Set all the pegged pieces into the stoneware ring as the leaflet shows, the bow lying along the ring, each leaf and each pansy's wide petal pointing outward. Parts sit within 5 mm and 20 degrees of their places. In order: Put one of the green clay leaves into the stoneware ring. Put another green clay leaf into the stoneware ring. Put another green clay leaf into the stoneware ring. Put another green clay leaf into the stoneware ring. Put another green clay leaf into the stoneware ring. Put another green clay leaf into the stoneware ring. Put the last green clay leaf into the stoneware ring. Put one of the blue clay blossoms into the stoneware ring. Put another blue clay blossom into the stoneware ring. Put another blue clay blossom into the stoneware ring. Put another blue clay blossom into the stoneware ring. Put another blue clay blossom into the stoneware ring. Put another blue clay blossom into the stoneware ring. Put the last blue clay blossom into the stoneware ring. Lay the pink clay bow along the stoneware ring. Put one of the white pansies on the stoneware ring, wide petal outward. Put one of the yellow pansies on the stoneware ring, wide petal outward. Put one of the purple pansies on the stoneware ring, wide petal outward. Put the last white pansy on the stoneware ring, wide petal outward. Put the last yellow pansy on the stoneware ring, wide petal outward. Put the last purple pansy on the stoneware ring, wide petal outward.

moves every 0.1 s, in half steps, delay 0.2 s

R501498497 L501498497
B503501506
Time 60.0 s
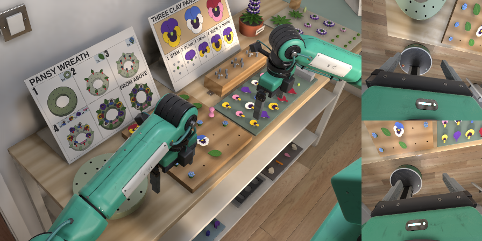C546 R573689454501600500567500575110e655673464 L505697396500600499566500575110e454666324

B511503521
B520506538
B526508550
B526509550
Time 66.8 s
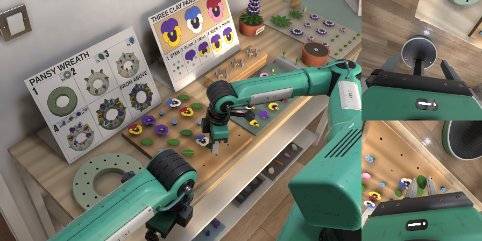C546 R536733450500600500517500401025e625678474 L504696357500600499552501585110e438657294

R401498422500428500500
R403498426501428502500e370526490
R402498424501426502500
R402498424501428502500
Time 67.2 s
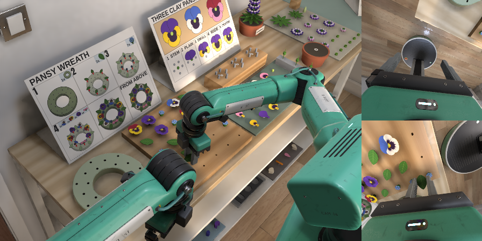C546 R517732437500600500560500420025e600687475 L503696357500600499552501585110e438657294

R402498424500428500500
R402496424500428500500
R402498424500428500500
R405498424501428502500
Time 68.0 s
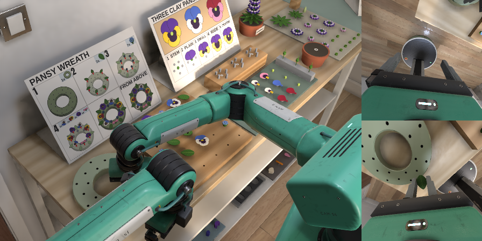C546 R476733406501600501599499513025e550690460 L503696357500600499552501585110e438656295

R486520488500488500500
R496518493500494500500
hold
R502502499
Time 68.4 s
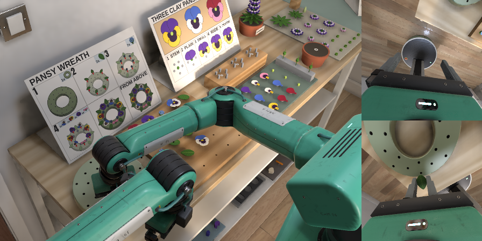C546 R468736400500600501595499533025e542690454 L503696357500600499552501585110e438656295

hold
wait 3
R501498502
hold
hold
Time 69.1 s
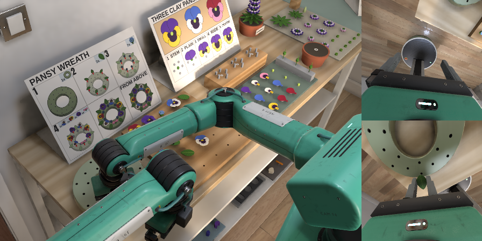C546 R468738400500600501594500533025e542691454 L503696357500600499552501585110e438657295

hold
R503502501
R503506501
R501510502
R501510502
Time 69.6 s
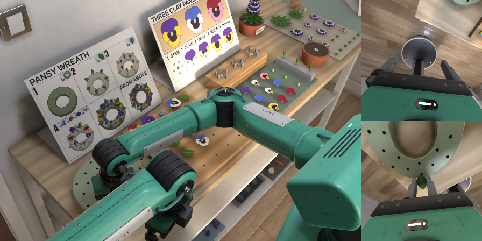C546 R468738400500600501594500533025e542691454 L503696357500600499552501585110e438657295

R502510499
R502510499
R502510499
R502510499
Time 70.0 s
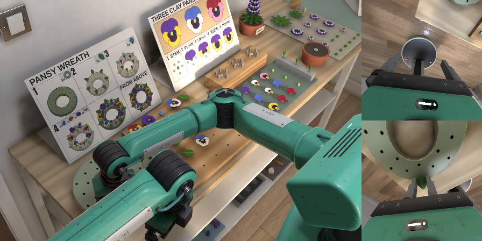C546 R468741401500600501594500533025e543692454 L503696357500600499552501585110e438657295

R502510499
R502510499
R502510499
R502510499
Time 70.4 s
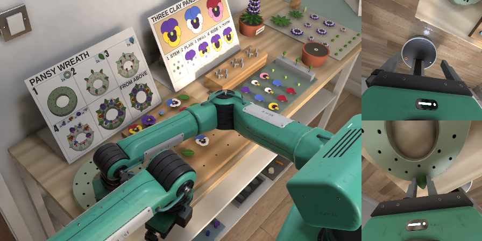C546 R468743401500600501594500533025e543693454 L503696357500600499552501585110e438657295

R502508499
R502504499
hold
hold
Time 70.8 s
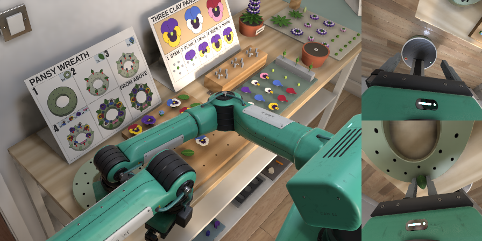C546 R468745400500600501594500533025e543694453 L503696357500600499552501585110e438657295

R502500499500500500514
R502500499500500500512
hold
hold
R502492499
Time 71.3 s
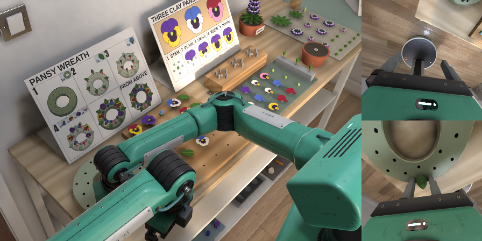C546 R468745400500600501594500533037e543694453 L503696357500600499552501585110e438657295

R502476499
R505462504498504501500
R514458512498514501500
R530466526500528500503
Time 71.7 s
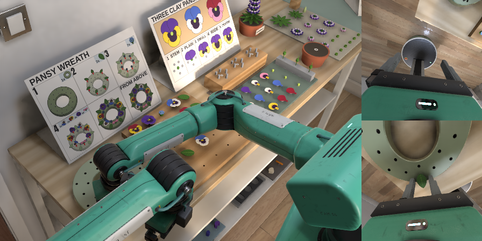C546 R468743401500600501594500533037e543693454 L503696357500600499552501585110e438657295

R546478545500544500500
R558490561500560500500
R571496574500574500500
R580498582499582498500
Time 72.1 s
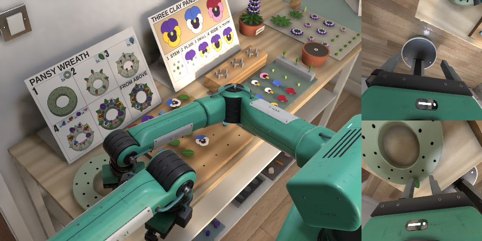C546 R475737408500600500600500509040e549691459 L503696357500600499552501585110e438657295

R583498583499584498500
R582500581500586500500
R580498582500586500500
R582498584500584500500
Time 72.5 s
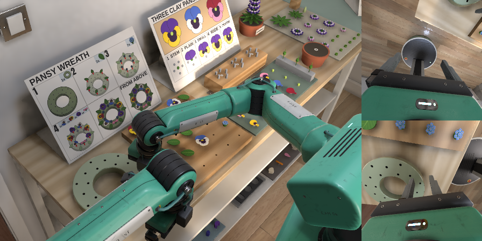C546 R491736425500600500587500451040e569692468 L504696357500600499552501585110e438657294

R582502584499584498500
R578504579499582498500
R567506567500570500500
R554508554502556499500
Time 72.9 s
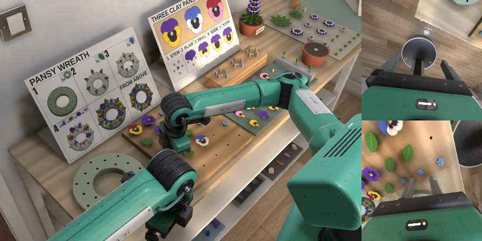C546 R508737443500600500542500409040e592690474 L504696357500600499552501585110e438657294

R539508537502540499500
R522504521500524500500
R510500508500510500500
hold
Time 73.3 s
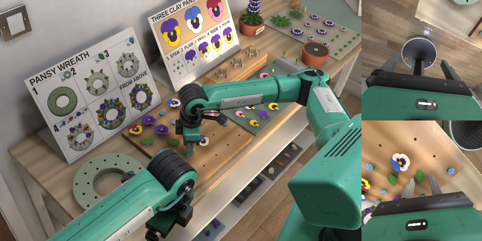C546 R519739454500600500506500400040e608687475 L504696357500600499552501585110e438657294

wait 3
R500498496
hold
R500498496
hold
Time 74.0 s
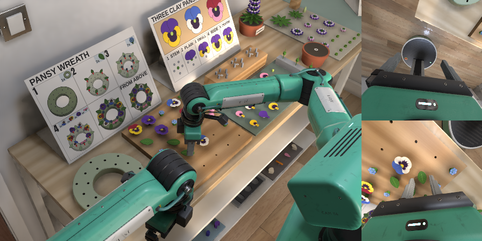C546 R519739454500600500504500400040e609687475 L504696357500600499552501585110e438657294

hold
R501508497
R501518497
R501526497
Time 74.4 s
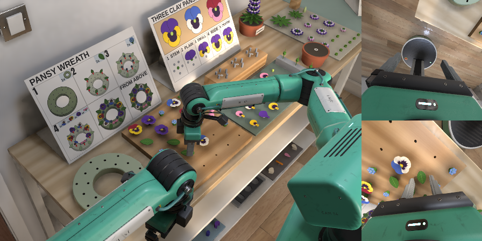C546 R519739454500600500504500400040e609687475 L504696357500600499552501585110e438657294

R499524498
R501520497
R501514497500502500460
hold
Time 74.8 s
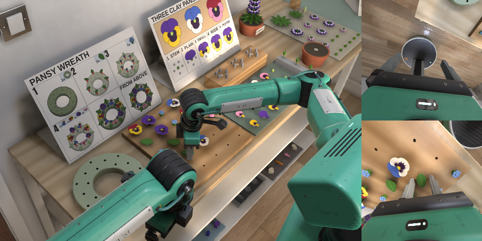C546 R519745454500600500504500400040e609689474 L504696357500600499552501585110e438657294

hold
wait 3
R502488499
R502474499
R501460497
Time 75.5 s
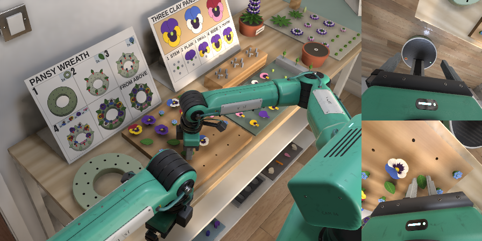C546 R519746454500600500503500400025e609689474 L504696357500600499552501585110e438657294

R500452496500498500500
R489452490502494499500
R474456481500490500500
R452470464500482500500
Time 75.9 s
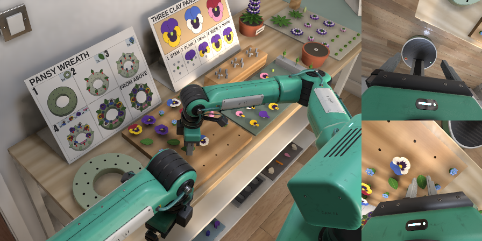C546 R519739454500600500503500400025e609687475 L504696357500600499552501585110e438657294

R433482452500474500500
R416490439502468499500
R407494432500464500500
R402498428501462502500
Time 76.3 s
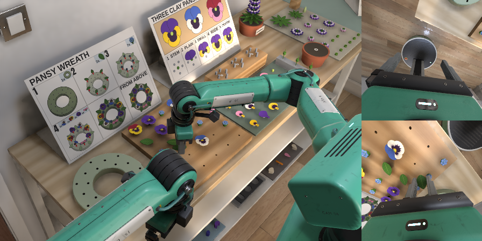C546 R510733448500600500516500401025e597689475 L504696357500600499552501585110e438657294

R402498428501462502500
R402498428501462502500
R403498430500464500500
R402498428501462502500
